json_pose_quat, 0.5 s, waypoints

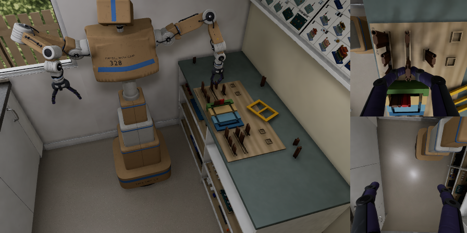R 255 -381 339, 0 0 -100, 0 100 0, 126, tips 0 -74 146, 0 74 147. L 119 626 135, 0 1 -100, -2 100 1, 6, tips 0 10 145, 0 -12 146. Base. Camera 1522 -66 1390, -67 18 -72, 26 96 -1
{"right": {"position": [0.255, -0.381, 0.339], "rotation": [0.001, 0.000, -1.000, 0.000], "gripper": 0.126, "thumb": [0.000, -0.074, 0.146], "index": [0.000, 0.074, 0.147]}, "left": {"position": [0.119, 0.626, 0.135], "rotation": [0.001, -0.008, 1.000, 0.004], "gripper": 0.006, "thumb": [0.000, 0.010, 0.145], "index": [0.000, -0.012, 0.146]}, "base": [0.000, 0.000, 0.000]}

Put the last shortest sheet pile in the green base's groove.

{"right": {"rotation": [0.000, 0.000, -1.000, -0.001]}, "left": {"position": [0.148, 0.628, 0.168], "rotation": [-0.001, -0.161, 0.987, 0.001], "gripper": 0.000, "thumb": [0.000, -0.009, 0.135], "index": [0.000, 0.019, 0.129]}}
